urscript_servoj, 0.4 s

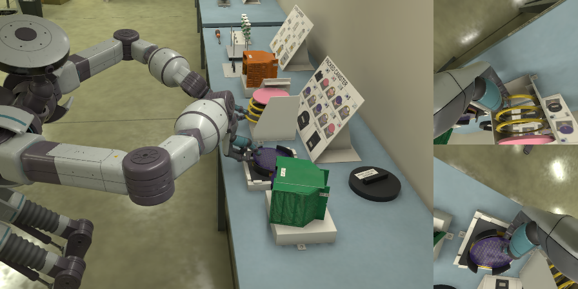R joints 132 30 -96 97 79 -71 -101, 855 -17 78, 85 1 -53, -52 23 -82, 2, tips 21 42 153, 24 74 155, 9 55 86. L joints 128 60 -100 114 50 -53 -105, 857 270 82, 99 -2 -12, 12 19 97, 0, tips 21 -47 154, 25 -67 155, 9 -54 92. Torso joints 312. Base. Camera 625 -1220 933, 7 83 -55, 100 -8 0
servoj([2.2969, 0.5156, -1.6713, 1.6918, 1.3708, -1.2432, -1.7648]) # right
rq_move(250) # right
set_thumb([0.021, 0.042, 0.153]) # right
set_index([0.024, 0.074, 0.155]) # right
set_middle([0.009, 0.055, 0.086]) # right
servoj([2.2412, 1.0437, -1.7402, 1.9848, 0.8722, -0.9232, -1.8413]) # left
rq_move(255) # left
set_thumb([0.021, -0.047, 0.154]) # left
set_index([0.025, -0.067, 0.155]) # left
set_middle([0.009, -0.054, 0.092]) # left
set_torso([0.312])
set_base([0.000, 0.000, 0.0000])

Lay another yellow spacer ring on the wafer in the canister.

servoj([2.3017, 0.4883, -1.6596, 1.6109, 1.5471, -1.3156, -1.8455]) # right
rq_move(249) # right
set_thumb([0.022, 0.041, 0.153]) # right
set_index([0.024, 0.075, 0.155]) # right
set_middle([0.009, 0.054, 0.092]) # right
servoj([2.2415, 1.0588, -1.7367, 2.0143, 0.8639, -0.9352, -1.8307]) # left
rq_move(254) # left
set_thumb([0.022, -0.061, 0.148]) # left
set_index([0.027, -0.052, 0.149]) # left
set_middle([0.009, -0.054, 0.085]) # left
set_base([0.000, 0.000, -0.0001])
